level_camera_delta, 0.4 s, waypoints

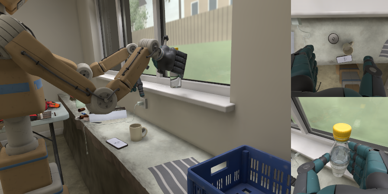R 158 94 1112, 54 43 72, 80 1 -60, 52, tips 0 -40 179, 43 38 183, 14 38 183, -14 38 183, -43 38 183. L -85 243 1290, 0 100 0, 49 0 -87, 156, tips 0 97 180, 43 -93 183, 14 -93 183, -14 -93 183, -43 -93 183. Camera 547, -1 22 98, 100 6 0

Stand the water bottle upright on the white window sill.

R555520530500504498485t500518496i500492498m500492498r500491498l500491498 L500500500500500500500
